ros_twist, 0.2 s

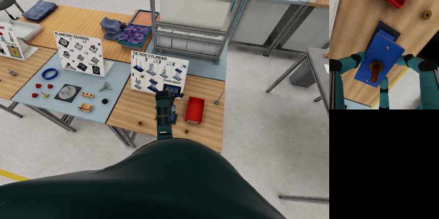R 531 99 947, 0 0 -100, -100 4 0, 61, tips 0 -49 152, 29 17 150, -29 17 150. Base. Camera 96 14 1720, 48 11 -87, 21 -98 0

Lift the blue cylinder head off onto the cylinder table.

twist: {linear: {x: -0.004, y: -0.001, z: 0.033}, angular: {x: 0.00, y: 0.00, z: 0.00}}
gripper: {position: 0.045}
thumb: {thumb_x: 0.000, thumb_y: 0.002, thumb_z: -0.005}
index: {index_x: 0.010, index_y: -0.002, index_z: 0.005}
middle: {middle_x: -0.005, middle_y: -0.003, middle_z: 0.000}
cmd_vel: {linear: {x: 0.000, y: 0.000}, angular: {z: 0.00}}
